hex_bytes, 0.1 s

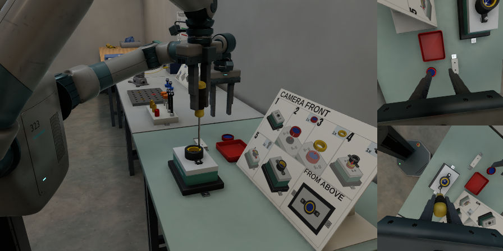R 28 246 773, 0 100 0, 73 0 69, 29. L 123 373 1061, 0 100 0, -95 0 -30, 56. Base. Camera 511, 0 37 93, 100 1 0

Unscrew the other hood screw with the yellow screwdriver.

7FC80180F7FB7FB806D8E80080080080080080090F800800800
